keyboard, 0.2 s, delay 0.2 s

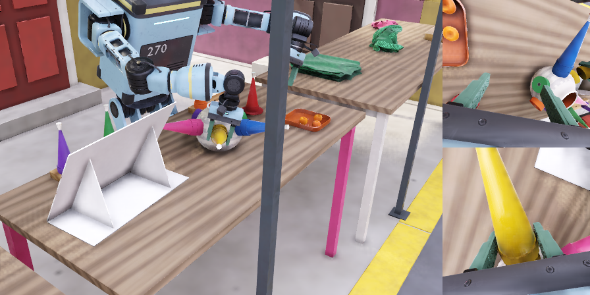R -7 697 1401, -25 97 -4, -97 -24 6, 56. L 244 583 1674, -28 92 -28, -62 -39 -68, 85. Base. Camera 797, 0 46 89, 100 0 0

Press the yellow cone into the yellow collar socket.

R> f3 w9 x13 L> d29 f34 w11 i5 q1 l4 x34
